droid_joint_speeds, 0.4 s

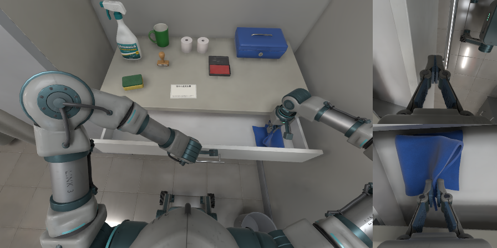R joints -44 124 42 101 105 -74 34, 503 -378 838, -3 -7 -100, 0 100 -7, 5. L joints 145 4 -126 129 -82 47 22, 362 4 841, 24 0 -97, -97 1 -24, 0. Torso joints 223. Base. Camera 156 0 1504, 47 3 -88, 5 -100 0

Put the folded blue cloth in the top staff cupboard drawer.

[-0.18, -0.36, 0.21, -0.32, 0.68, 0.10, -0.74, 0.96, 0.00, 0.00, 0.00, 0.00, 0.00, 0.00, 0.00, 1.00, 0.000, 0.000, 0.000, 0.000]
